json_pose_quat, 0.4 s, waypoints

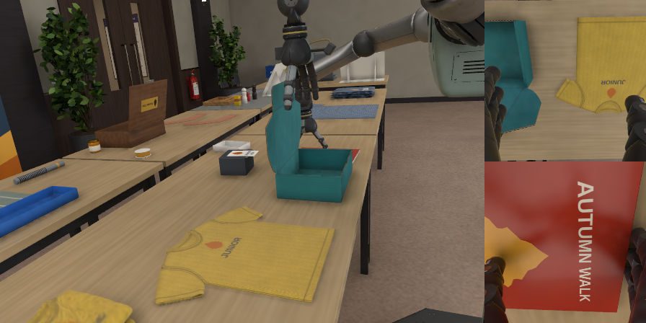R 569 -438 23, -8 0 -100, 100 -4 -8, 126, tips 0 -76 145, 23 75 146, 0 74 147, -23 74 147. L 444 169 343, -1 1 -100, 8 100 1, 126, tips 0 76 145, 23 -74 147, 0 -74 147, -23 -74 147. Base. Camera 195 1087 480, 40 -87 -30, -92 -39 -9
{"right": {"position": [0.569, -0.438, 0.023], "rotation": [0.028, -0.720, -0.692, 0.031], "gripper": 0.126, "thumb": [0.000, -0.076, 0.145], "index": [0.023, 0.075, 0.146], "middle": [0.000, 0.074, 0.147], "ring": [-0.023, 0.074, 0.147]}, "left": {"position": [0.444, 0.169, 0.343], "rotation": [0.003, -0.038, -0.999, -0.003], "gripper": 0.126, "thumb": [0.000, 0.076, 0.145], "index": [0.023, -0.074, 0.147], "middle": [0.000, -0.074, 0.147], "ring": [-0.023, -0.074, 0.147]}, "base": [0.000, 0.000, 0.000]}

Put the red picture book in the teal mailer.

{"right": {"position": [0.529, -0.438, 0.023], "rotation": [0.032, -0.715, -0.698, 0.029], "thumb": [0.000, -0.075, 0.145], "index": [0.023, 0.074, 0.146], "middle": [0.000, 0.073, 0.147], "ring": [-0.023, 0.073, 0.147]}, "left": {"position": [0.443, 0.169, 0.343]}}
